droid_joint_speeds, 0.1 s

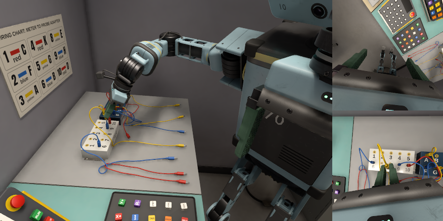R joints 78 88 -70 117 62 -69 59, 441 -501 148, 43 -20 -88, -41 -91 1, 10. L joints 125 21 -76 76 -75 114 -119, 486 115 416, 0 -1 -100, 0 -100 1, 110. Torso joints 487. Base. Camera 696 134 587, -56 -63 -53, -77 63 7

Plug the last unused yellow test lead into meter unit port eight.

[-0.38, 0.01, -0.27, 0.00, -0.92, 0.67, 0.51, 1.00, 0.00, 0.00, 0.00, 0.00, 0.00, 0.00, 0.00, 0.00, 0.000, 0.000, 0.000, 0.00]
